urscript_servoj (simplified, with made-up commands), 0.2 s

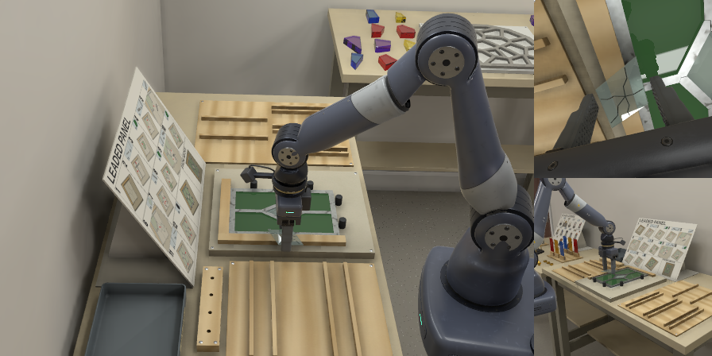R joints 3 32 97 0 51 -13, 469 -21 20, 0 0 -100, 18 -98 0, 60. Torso joints 455. Base. Camera 377 1057 966, 10 -80 -60, -99 -15 4
servoj([0.0520, 0.5521, 1.6957, 0.0004, 0.8895, -0.2341])
rq_move(116)
set_torso([0.455])
set_base([0.000, 0.000, 0.0000])

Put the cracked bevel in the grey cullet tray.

servoj([0.0509, 0.5547, 1.6935, -0.0001, 0.8899, -0.2326])
rq_move(153)
set_base([0.000, 0.000, 0.0005])
